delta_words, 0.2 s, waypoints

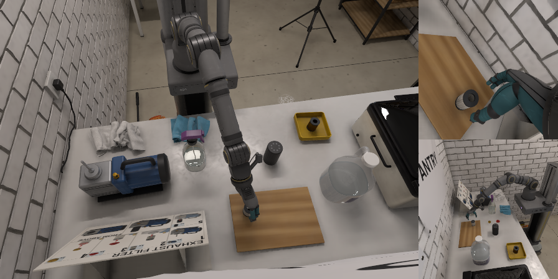R 115 823 232, 0 100 0, 33 0 -94, 67, tips 12 -1 105, 18 79 105, 3 79 105. Base. Camera 923, -1 86 51, 100 2 0

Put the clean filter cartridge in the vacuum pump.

R right 10 down 24 away 2 close 8t501504500i500496500m500496500 B500500500
